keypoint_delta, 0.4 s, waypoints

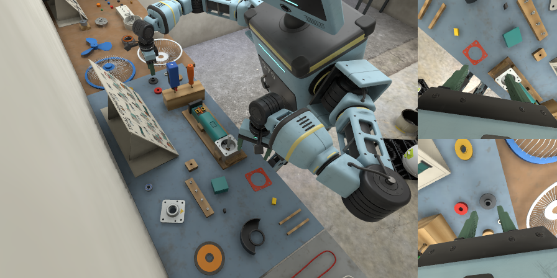R -264 784 998, 0 100 0, -39 0 92, 44. L 167 682 452, 0 100 0, -91 0 41, 82. Base. Camera 861, 2 81 59, 100 -3 0

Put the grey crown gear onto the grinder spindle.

R500500500504499491496499509 L520505471510499529489500470
